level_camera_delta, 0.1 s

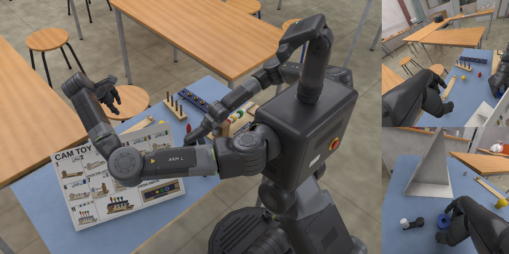R 7 1122 916, 1 90 -44, -100 0 -3, 36, tips 15 12 124, 15 81 126, 7 44 74, -10 40 66, -22 40 59. L -267 827 912, 34 94 1, 3 0 -100, 23, tips 15 -21 124, 15 -73 125, 6 -43 74, -10 -40 66, -22 -39 60. Base. Camera 1878, 0 72 70, 100 0 0

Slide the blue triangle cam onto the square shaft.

R500501500500500500498t500503500i500498500m500500500r500500500l500500500 L500500500500500500501t500500500i500500500m500500499r500500500l500500500 B500500500
